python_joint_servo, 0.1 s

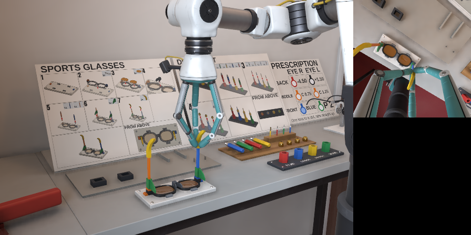R joints 71 12 -84 102 -109 96 -2, 366 102 108, 1 -1 -100, 1 -100 1, 3, tips 0 -4 198, 8 6 199, -8 5 198. Torso joints 412. Camera -278 584 369, 81 -54 -24, -55 -83 0
arm.servo_j([1.247, 0.209, -1.473, 1.784, -1.902, 1.670, -0.040])
arm.gripper.move(0.003)
arm.move_thumb(0.000, -0.004, 0.198)
arm.move_index(0.008, 0.006, 0.199)
arm.move_middle(-0.008, 0.005, 0.198)
torso.move(0.412)

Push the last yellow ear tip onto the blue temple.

arm.gripper.move(0.004)
arm.move_thumb(0.000, -0.005, 0.198)
arm.move_index(0.009, 0.006, 0.199)
arm.move_middle(-0.009, 0.006, 0.198)
